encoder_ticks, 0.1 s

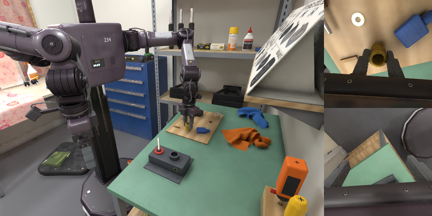R joints 126 54 -129 111 -74 15 -109, 450 -276 220, 0 0 -100, -95 31 0, 110. L joints 93 51 -123 102 -59 -4 38, 443 261 43, 1 0 -100, 98 -19 1, 32. Torso joints 732. Camera 873 -403 534, -61 66 -44, 74 67 -4
3477,2657,579,3315,1206,2222,806,110,3105,2625,653,3205,1372,1997,2485,32,732

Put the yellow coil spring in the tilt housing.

3477,2658,579,3316,1206,2222,806,110,3115,2629,658,3214,1360,2002,2489,22,732
